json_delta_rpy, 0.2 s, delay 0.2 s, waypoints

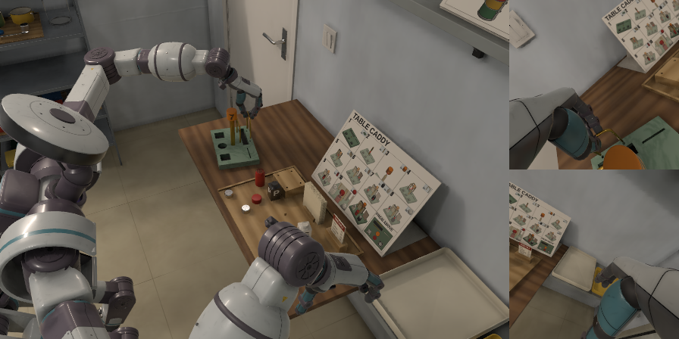R 676 -497 337, 0 0 -100, 100 0 0, 119, tips 21 -13 152, 30 130 154, 6 130 155. L 762 465 139, -3 1 -100, -100 9 3, 2, tips 21 -46 153, 34 -68 154, 9 -68 154. Camera 386 -908 1122, 21 71 -67, 96 -28 0

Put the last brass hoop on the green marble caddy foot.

{"right": {"position": {"x": -1.1, "y": -0.3, "z": 0.6}, "thumb": {"thumb_x": -0.1, "thumb_y": 0.1, "thumb_z": 0.0}}, "left": {"position": {"x": -1.6, "y": 1.0, "z": -13.6}, "rotation": {"roll": 0.0, "pitch": -0.1, "yaw": 0.0}, "thumb": {"thumb_x": -0.5, "thumb_y": -7.0, "thumb_z": -2.0}, "index": {"index_x": -0.7, "index_y": 2.8, "index_z": -1.3}, "middle": {"middle_x": -0.3, "middle_y": 3.9, "middle_z": -1.7}}}
